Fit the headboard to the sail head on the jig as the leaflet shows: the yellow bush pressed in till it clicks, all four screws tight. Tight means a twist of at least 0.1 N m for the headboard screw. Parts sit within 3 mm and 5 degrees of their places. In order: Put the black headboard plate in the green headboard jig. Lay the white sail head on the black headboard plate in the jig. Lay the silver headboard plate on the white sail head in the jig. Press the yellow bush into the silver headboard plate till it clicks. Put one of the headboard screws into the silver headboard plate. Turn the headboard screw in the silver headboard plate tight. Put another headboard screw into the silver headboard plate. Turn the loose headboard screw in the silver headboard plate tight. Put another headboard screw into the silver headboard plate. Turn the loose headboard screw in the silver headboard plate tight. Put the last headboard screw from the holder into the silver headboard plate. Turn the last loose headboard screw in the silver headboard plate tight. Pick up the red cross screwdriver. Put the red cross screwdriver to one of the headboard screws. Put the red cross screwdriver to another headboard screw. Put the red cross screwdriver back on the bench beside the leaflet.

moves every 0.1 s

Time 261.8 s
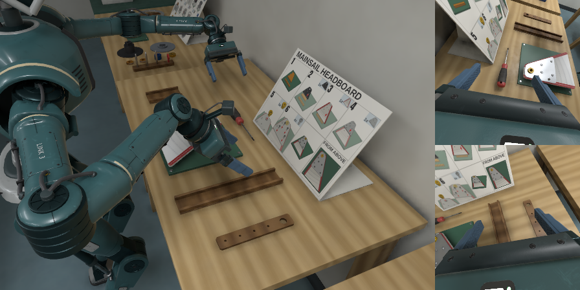C539 R514632399568571517525500403110e443592321 L510640515531561427408500461110e418603549

L500501499
hold
L500501499
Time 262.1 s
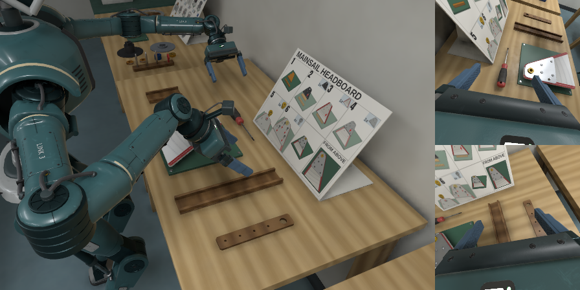C539 R514631399568571517525500403110e443592321 L510641515531561427408500461110e418603549

hold
hold
hold
hold
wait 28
done
